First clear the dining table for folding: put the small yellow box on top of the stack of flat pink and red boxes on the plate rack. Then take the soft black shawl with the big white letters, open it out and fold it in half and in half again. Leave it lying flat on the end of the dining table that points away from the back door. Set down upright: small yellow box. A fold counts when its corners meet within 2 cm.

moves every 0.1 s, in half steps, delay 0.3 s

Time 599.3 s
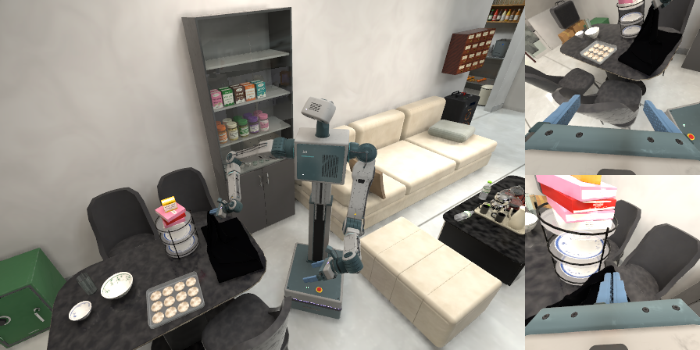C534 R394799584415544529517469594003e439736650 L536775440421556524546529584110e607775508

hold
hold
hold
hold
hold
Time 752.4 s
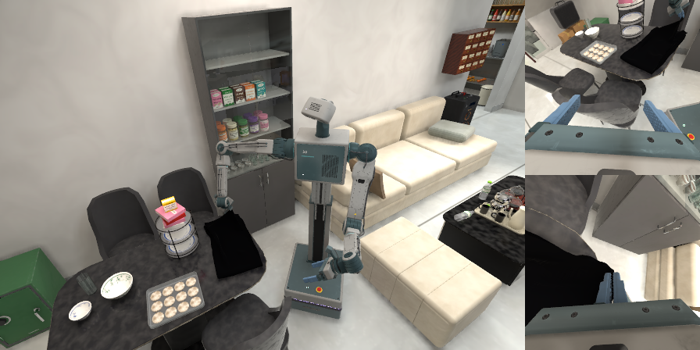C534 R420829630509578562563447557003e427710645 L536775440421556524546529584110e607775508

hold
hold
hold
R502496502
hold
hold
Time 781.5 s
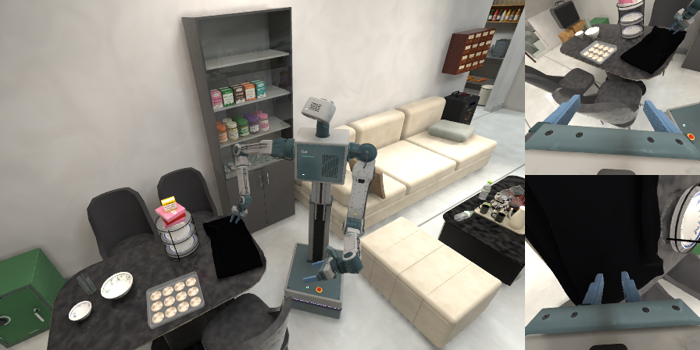C534 R426843605448585495417448481031e453731671 L536775440421556524546529584110e607775507

hold
hold
hold
hold
hold
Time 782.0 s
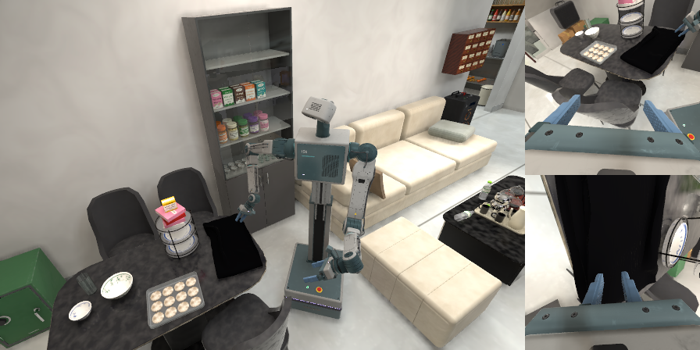C534 R434845610439577481431436465031e469736681 L536775440421556524546529584110e607774507

hold
R520496469497502503500
R537496435493504504500
R553496404489504505500
R556494400489504505500
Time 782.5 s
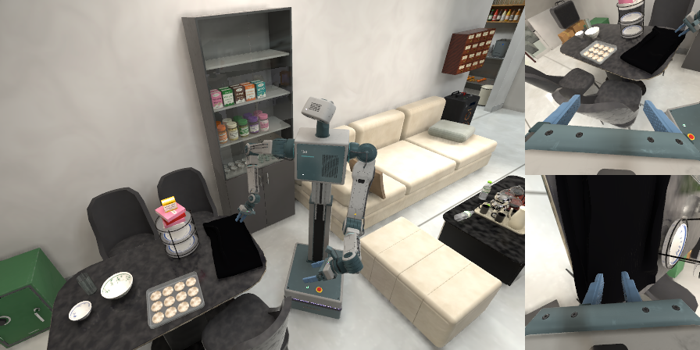C534 R434845609439577480431436464031e469736681 L536775440421556524546529584110e607774507

R555494398489504505500
R553494404489504505500
R537494435
R519496467
hold
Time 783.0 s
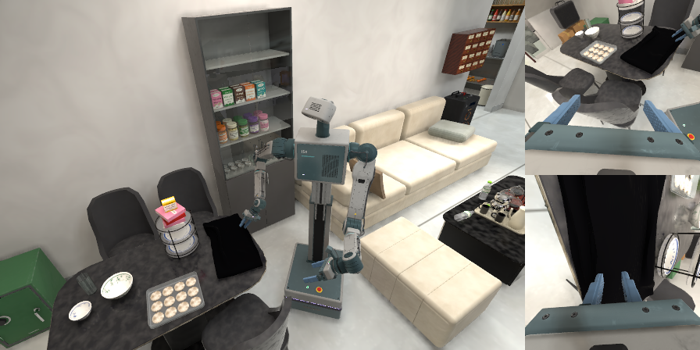C534 R443845592436573477432432471031e486753678 L536775440421556524546529584110e607774507

hold
hold
hold
R502496502
R497498507501500494524
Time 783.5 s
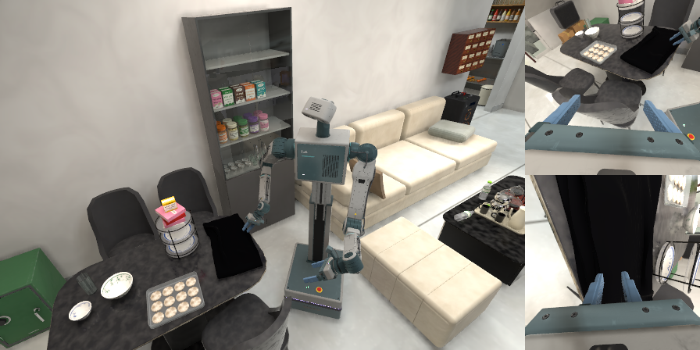C534 R448844583435572476433430474031e494761675 L536775440421556524546529584110e607774507

R487500515506500480500
R479504525510500469500
R477506528514500462500
R484508530516500462500
R490510529518500461500
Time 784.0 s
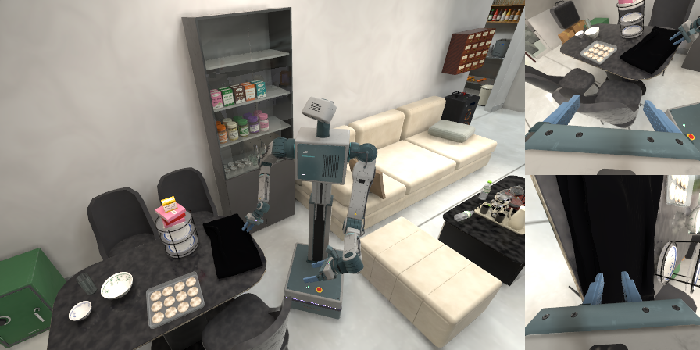C534 R447845584436573476432432474031e490759675 L536775440421556524546529584110e607774507

R492512530518500461500
R490516531516500462500
R486518532516502462500
R480518531514504460500
R478520523509504465500
